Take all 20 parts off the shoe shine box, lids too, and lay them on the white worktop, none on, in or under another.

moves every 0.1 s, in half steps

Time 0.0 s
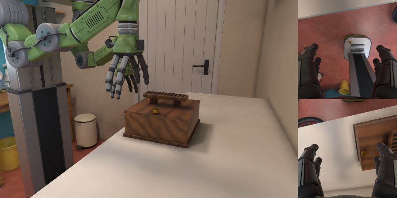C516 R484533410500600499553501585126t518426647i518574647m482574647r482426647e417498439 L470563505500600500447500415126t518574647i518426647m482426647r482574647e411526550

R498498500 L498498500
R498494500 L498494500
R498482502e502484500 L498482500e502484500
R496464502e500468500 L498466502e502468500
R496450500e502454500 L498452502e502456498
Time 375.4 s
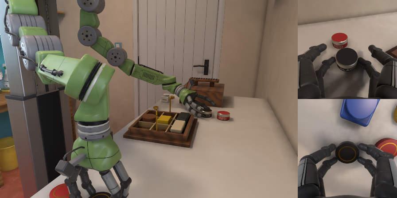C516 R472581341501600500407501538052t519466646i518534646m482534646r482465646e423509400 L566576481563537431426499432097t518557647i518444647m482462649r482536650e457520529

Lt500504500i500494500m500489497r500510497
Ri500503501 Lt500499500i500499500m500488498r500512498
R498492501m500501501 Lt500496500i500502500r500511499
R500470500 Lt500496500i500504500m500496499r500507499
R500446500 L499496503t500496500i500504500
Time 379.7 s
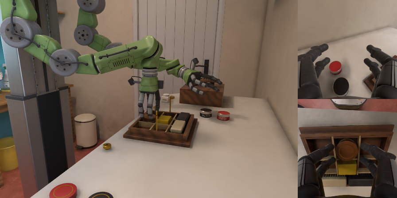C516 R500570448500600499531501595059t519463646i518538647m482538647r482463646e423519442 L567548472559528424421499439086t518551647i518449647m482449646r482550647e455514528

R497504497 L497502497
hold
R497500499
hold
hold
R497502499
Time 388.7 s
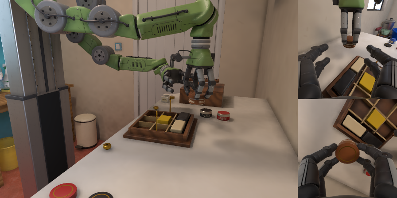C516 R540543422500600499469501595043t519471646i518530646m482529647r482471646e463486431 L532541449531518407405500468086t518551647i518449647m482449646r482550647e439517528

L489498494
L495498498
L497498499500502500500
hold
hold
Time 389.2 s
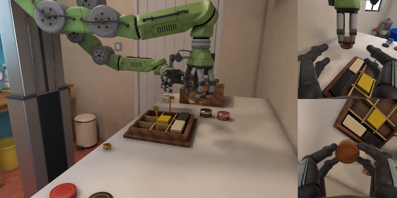C516 R541543422500600499469501595043t519471646i518530646m482529647r482471646e463486431 L531541448529517406405499470086t518551647i518449647m482449646r482550647e439517528

hold
hold
R496494502 L498496501
L498494501
hold
R496498500
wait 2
L501498491
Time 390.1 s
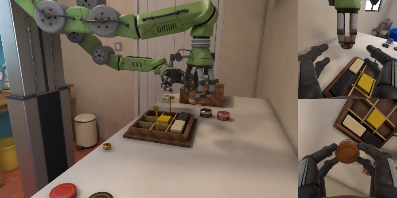C516 R541543422500600499469501595043t519471646i518530646m482529647r482471646e463485431 L531540449529517406405499470086t518551647i518449647m482449646r482550647e439517528

L505500481
L509500468
L510502461
L511502459
L509504458
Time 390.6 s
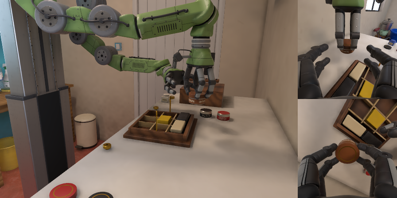C516 R541543422500600499469501595043t519471646i518530646m482529647r482471646e463485431 L534541440529517406405499470086t518551647i518449647m482449646r482550647e444518525

L507502458
L507504458
L509504458
L511506459
L511504463
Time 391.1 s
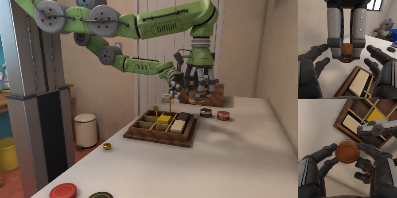C516 R541543422500600499469501595043t519471646i518530646m482529647r482471646e463486431 L537543430529517406405499470086t518551647i518449647m482449646r482550647e450517520

L509506470
L506506478
L503502486
L497500493
hold
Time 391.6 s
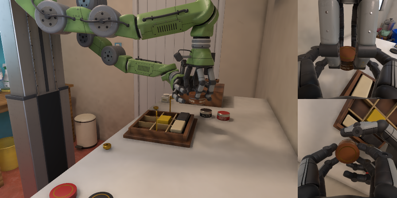C516 R541543422500600499469501595043t519471646i518530646m482529647r482471646e463486431 L540544423529517406405499470086t518551647i518449647m482449646r482550647e454517517

hold
hold
L502496499
L504496498
Ri501485497m501485496r501514497
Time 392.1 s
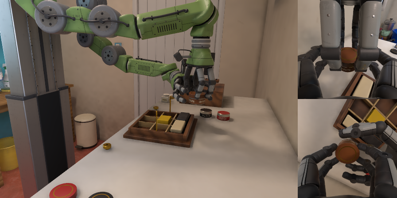C516 R541543422500600499469501595043t519471646i518530646m482529647r482471646e463486431 L540544423529517406405499470086t518551647i518449647m482449646r482550647e455517517

hold
hold
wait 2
Lm500518500r500481500
Lm500520502r500480502
Lm500518502r500482502
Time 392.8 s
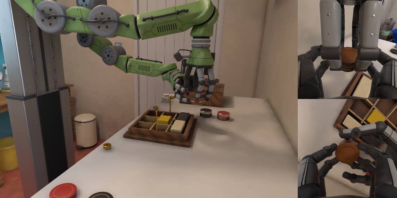C516 R541543422500600499469501595043t519471646i518530647m482529646r482471646e463486431 L540544423529517406405499470086t518551647i518449647m482465648r482535648e455517517

Lm500517501r500483501
Lm500518499r500481499
Ri501486496m501486496r501514496 Lm500520498r500480498
Lm500520497
hold
Lr500479496
hold
R496496502
Ri501487497m501487497r501514497
Ri501487497m501487497r501515497
Ri501487497m501487497r501515497
R496494500i501487497m501487497r501515497
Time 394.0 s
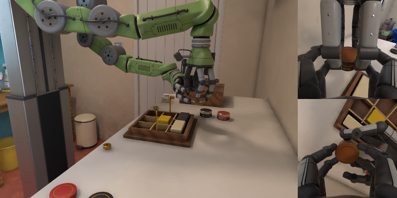C516 R541543422500600499469501595043t519470646i518529646m482528646r482471646e463485431 L540544423529518406405499470086t518551647i518449647m482469650r482534651e454517517

Ri501487497m501487497r501515497
R496492500t499511497i501486496m501487496r501515496
R496492502i501486496m501486496r501515496
R496490502i501486496m501486496r501515496
R496490502i501486496m501487496r501515496
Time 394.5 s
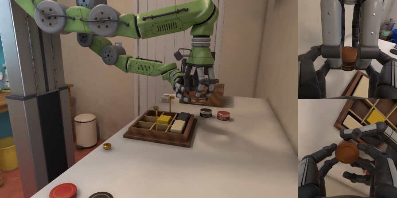C516 R541542422500600499469501595043t519470646i518529646m482528646r482471646e463485431 L540543423529517406405499470086t518551647i518449647m482469650r482534651e454517517

R496488500i501486496m501487496r501515496
R496488502i501486496m501487496r501515496
R498486501i501486497m501487497r501515497
R496488502t499510498i501486497m501486497r501514497
R496490500i501486497m501486497r501514497
